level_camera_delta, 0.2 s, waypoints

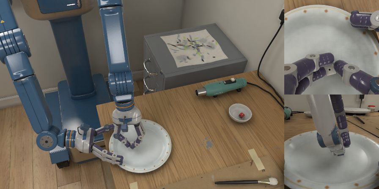R -82 791 512, 99 14 2, 4 -8 -100, 126, tips 0 -75 146, 12 74 147, -12 74 147. L -40 784 501, 10 94 -31, -99 12 5, 4, tips 0 11 144, 12 -5 144, -12 -15 146. Camera 823, 0 73 68, 100 0 0

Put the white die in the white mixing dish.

R499504501500500501500t500501500i500500500m500500500 L504482500500500500496t500493497i500500500m500511496
